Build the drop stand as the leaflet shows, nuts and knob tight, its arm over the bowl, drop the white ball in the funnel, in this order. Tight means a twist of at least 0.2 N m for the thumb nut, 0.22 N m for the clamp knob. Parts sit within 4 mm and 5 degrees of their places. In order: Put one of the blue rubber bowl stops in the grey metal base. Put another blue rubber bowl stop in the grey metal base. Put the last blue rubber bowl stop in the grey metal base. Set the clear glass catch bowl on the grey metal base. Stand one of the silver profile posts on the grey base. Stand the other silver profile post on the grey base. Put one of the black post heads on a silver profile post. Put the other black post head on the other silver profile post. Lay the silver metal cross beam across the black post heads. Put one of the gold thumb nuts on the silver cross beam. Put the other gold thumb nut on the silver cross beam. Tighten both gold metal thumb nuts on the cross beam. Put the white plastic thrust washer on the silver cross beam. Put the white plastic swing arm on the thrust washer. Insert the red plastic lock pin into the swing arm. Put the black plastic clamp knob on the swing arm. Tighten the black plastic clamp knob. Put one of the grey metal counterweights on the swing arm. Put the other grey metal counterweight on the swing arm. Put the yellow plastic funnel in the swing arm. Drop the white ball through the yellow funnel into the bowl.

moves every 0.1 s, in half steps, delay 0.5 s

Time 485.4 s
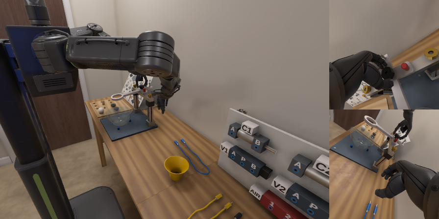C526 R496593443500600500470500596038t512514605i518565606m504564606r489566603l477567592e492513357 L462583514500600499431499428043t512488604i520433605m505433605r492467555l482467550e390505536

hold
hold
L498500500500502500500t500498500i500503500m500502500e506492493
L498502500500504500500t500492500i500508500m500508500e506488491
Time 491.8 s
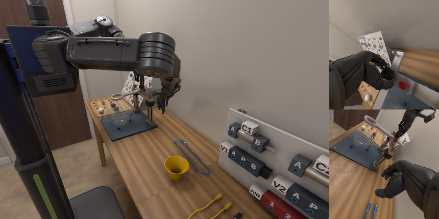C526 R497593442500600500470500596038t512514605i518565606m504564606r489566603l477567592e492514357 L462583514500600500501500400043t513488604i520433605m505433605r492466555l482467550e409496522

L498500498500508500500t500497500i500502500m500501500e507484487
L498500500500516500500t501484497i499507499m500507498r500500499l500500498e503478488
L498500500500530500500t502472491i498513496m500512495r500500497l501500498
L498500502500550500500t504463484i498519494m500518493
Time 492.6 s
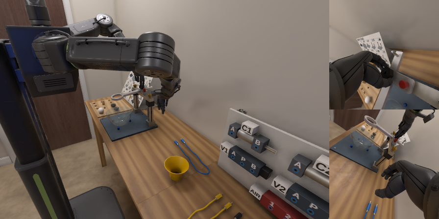C526 R496593442500600500470500596038t512514605i518565606m504564606r489566603l477567592e492514357 L463583514500600501498501400031t513482604i520439605m505438605r492466555l482467550e410494520

L496500501500638498500t503466485i498519494m500517493r500500498e364594581
L495500503500638498500r500500498l500500498e384568554
L498500502500628498500t504467486i498518495m499517494r500500498e417540531
L498500500498618498500t504468486i498516495m499516494l500499498
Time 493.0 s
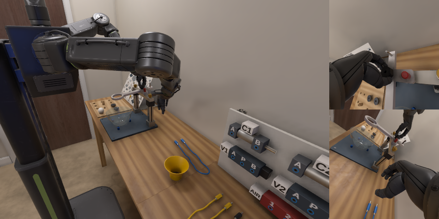C526 R497593442500600500470500596038t512514605i518565606m504564606r489566603l477567592e492514357 L463584514499600500453499412027t513479604i520440605m505440604r492466552l483466547e404492525

L498498500498606498500t504469487m499515494r499499499e483490502
L500498500498598498500t504470488m500514495e491516504
L502498500498592498500r500499499l500499499e490556508
L502500500498594498500
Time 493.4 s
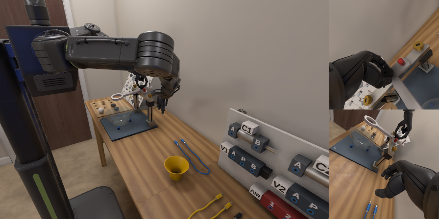C526 R496593443500600500470500596038t512514605i518565606m504564606r489566603l477567592e492514357 L462584514498600500405498470027t513480604i520441605m506440604r492466549l482467545e383505539

L498500498498610500500
L497498497498624500500
L497498495496636499500t501470489i498515496m500513496r499499499
L499498496496636499500e595540468
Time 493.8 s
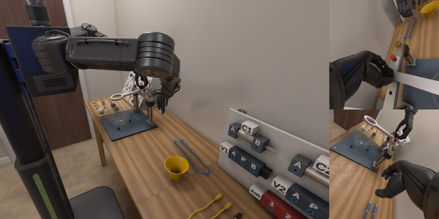C526 R496593443500600500470500596038t512514605i518565606m504564606r489566603l477567592e492514357 L462583514499600501404498529027t514480604i520441605m504441604r491465548l482466543e377505541

L499498496496626499500e601516461
L497500495498614502500t500472489m501512496e606486454
L497500497500592502500e598460454
L497498497502560502500t500473490i498515496m501511496
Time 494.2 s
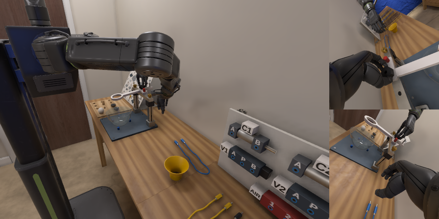C526 R496593443500600500470500596038t512514605i518565606m504564606r489566603l477567592e492514357 L462583514499600502439498579027t515480604i520440605m504441604r492465547l482465543e378517541

Lt500473490
hold
hold
hold
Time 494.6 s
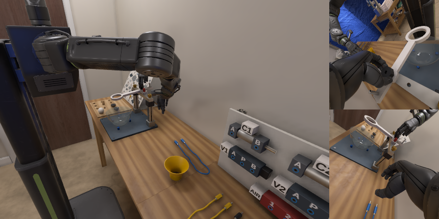C526 R496593443500600500470500596038t512514605i518565606m504564606r489566603l477567592e492514357 L462583514501600499503501600027t514480604i520440605m504441605r491464547l482465542e393521536

hold
hold
hold
L496498499
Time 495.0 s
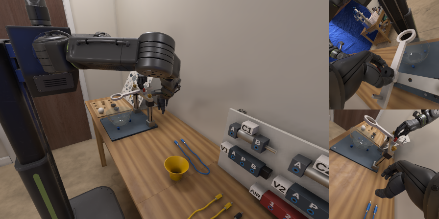C526 R497593443500600500470500596038t512514605i518565606m504564606r489566603l477567592e492514357 L463583514500600500522500598027t514480604i520440605m505441605r491464547l482465542e400516532

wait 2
L496498499500488500500t499484496i499508498m500507498
L496498499500470500500t500499500i500501500m500501500
Re501504504 L496498499500434498500t500501500i500499500m500499500e451488526
L498498500500398498500t501501500i500498500m500499500
L498500500500370498500t501501500i500497500m500498500
L496498499498358498500t502501500i500497500m500497500
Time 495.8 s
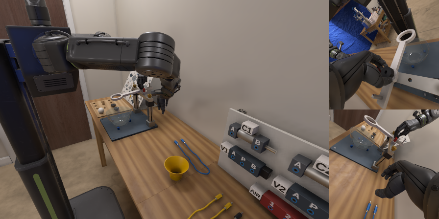C526 R497593443500600500470500596038t512514605i518565606m504564606r489566603l477567592e492514357 L462583514500600500522500598027t514480604i520440605m505441605r491464547l482465542e401516532

L496498499498356498500t501507500i500494500m500493500r500500501l500501501
L498496498498360498500t500506500i500496500m500493500r500502505l500502504e466402497
L499496496497384495500t499504500i499498500m500496500r500501504l500501503
L497494495497412495500m501500500r500501506l501501505e526394467
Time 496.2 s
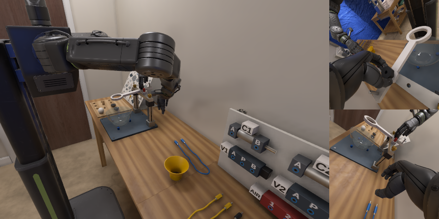C526 R497593443500600500470500596038t512514605i518565606m504564606r489566603l477567592e492514357 L463583514500600501484499599032t513483605i520438605m505439605r491464547l482465542e394514535

L495494497498434498500m500502500e520436476
L495496497498446500500r500501504l501501503e501488496
L497498497498448500500t499499500r500500502
L498500498500436498500l500500501e467574530
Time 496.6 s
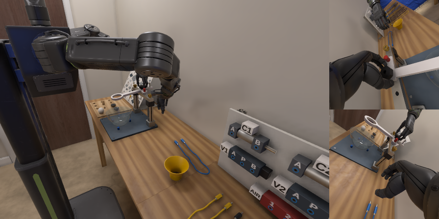C526 R496593443500600500470500596038t512514605i518565606m504564606r489566603l477567592e492514357 L462584514498600502424497565042t514488605i520433605m505433605r491465548l481466544e381506540

L500500502502408498500e471598530
L501496504503380497500
L501494504503360497500
L502494502503354497500e583526475
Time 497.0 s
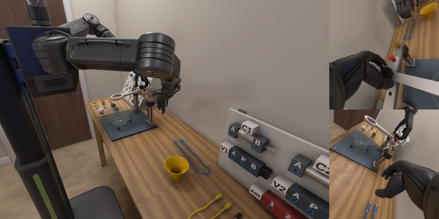C526 R497593442500600500470500596038t512514605i518565606m504564606r489566603l477567592e492514357 L462583514499600500402499522043t513489605i520433605m505433605r491466555l482467549e384493536

L500496498502352498500e615486453
L500498498502354498500e634448429
L500496498504354501500e641424406
L498496500504370501500e624424400
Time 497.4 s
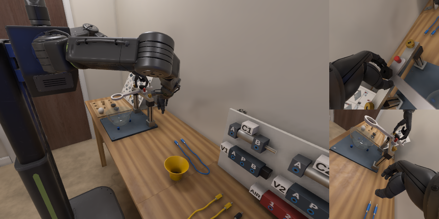C526 R496593443500600500470500596038t512514605i518565606m504564606r489566603l477567592e492514357 L462584514498600500404498471042t512488605i519433605m505433605r491466555l482467550e379505540

L498494500504412501500
L496494499504454501500
hold
hold
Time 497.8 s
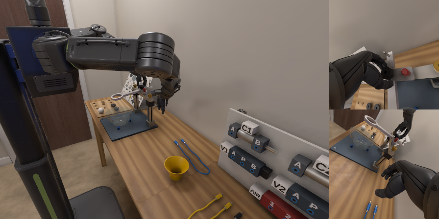C526 R496593443500600500470500596038t512514605i518565606m504564606r489566603l477567592e492514357 L462584514500600498456498410042t512488605i519433605m505433605r491466555l482467550e394506535

hold
hold
hold
L498500500500502500500t500496500i500504500m500505500e506494493
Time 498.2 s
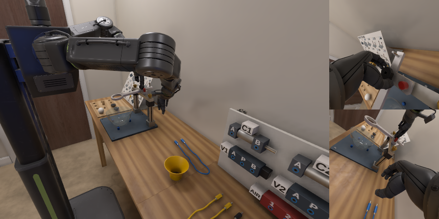C526 R497593442500600500470500596038t512514605i518565606m504564606r489566603l477567592e492514357 L463583514501600500502500400042t512488605i519433605m505433605r491466555l482467550e409497523

L498500500500504500500t500490500i500510500m500510500e506490491
L498500500500510500500t500495500i500502500m500502500e505482489
L496500499500516500500t501483496i500507498m500507497r500500498l500500499e502482490
L496500499500530500500t503471489i499513496m500513494l501500498
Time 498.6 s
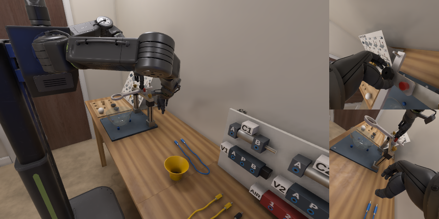C526 R496593443500600500470500596038t512514605i518565606m504564606r489566603l477567592e492514357 L462583514500600500504500400042t512488605i519433605m505433605r491466555l482467550e410497522

L496498499500548500500t504464484i498518495m500518493r500500498
L498498502500580500500i498518495r500500498l501499498e453496537
L498498500498610500500t502472490i498516496m500515495r500500498l501500498e418522568
L498500500498630500500t501476492i499515497m499514496r500500498l500500498e383556593
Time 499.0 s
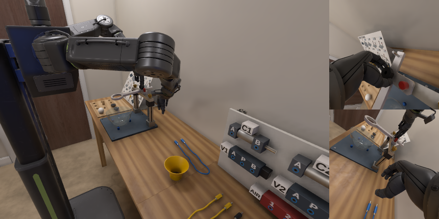C526 R496593442500600500470500596038t512514605i518565606m504564606r489566603l477567592e492514357 L463583514500600500501500400032t513483605i520438605m505439606r491466555l482467550e410495521

L496500499498638500500t501472489i498517495m499516494r500500498l500500498e362580597
L496500501500638498500t502469487i498518495m500517494r500500498l500500498e366584579
L496500501500638498500t503466485i498519494m500517493r500500498e381568556
L496500501500630498500t503467486i498518495r500499498l500499498e411544534
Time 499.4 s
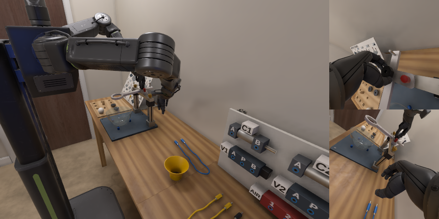C526 R497593442500600500470500596038t512514605i518565606m504564606r489566603l477567592e492514357 L463583514500600501471500404027t514479604i520439605m505440605r491466553l482467547e407492522

L496500499498622500500t503468486i498517495m500516494r500499498
L498500498498610498500t502469487m501515494
L502500500498600498500e498506502
L504500501498592498500e494550507
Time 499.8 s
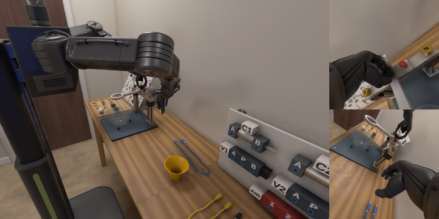C526 R496593443500600500470500596038t512514605i518565606m504564606r489566603l477567592e492514357 L462583514499600500413499451027t513479604i520440605m505441605r492466550l482467545e388502537

L502500500498596500500r500499499l500499499
L498498498496610499500
L497498497496626501500i499516496
L499498496496636501500r500499499e581556477
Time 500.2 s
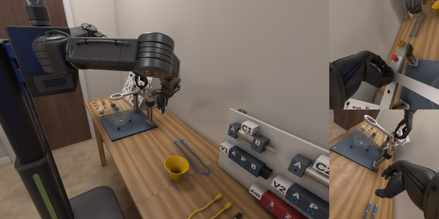C526 R496593443500600500470500596038t512514605i518565606m504564606r489566603l477567592e492514357 L462584514498600501401498511027t513479604i519440605m504441605r492465548l482466543e377505540

L499498494496636501500t502470488e598530466
L499498494496624501500
L497500493496612501500t502471489m500514495e602496455
L497500495498588502500e594470455
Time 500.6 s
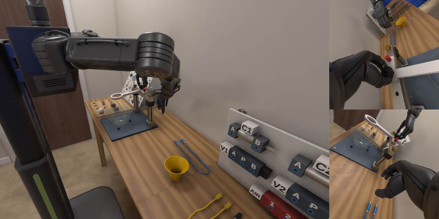C526 R496593443500600500470500596038t512514605i518565606m504564606r489566603l477567592e492514357 L462583514499600502426498567027t513479604i520440605m505441605r492465547l482465542e377514541

L497498497500556502500
Lt502472490i497515496m500513496
Lt501475491i497513496m500512496
Lt500482494i498510497m500508497
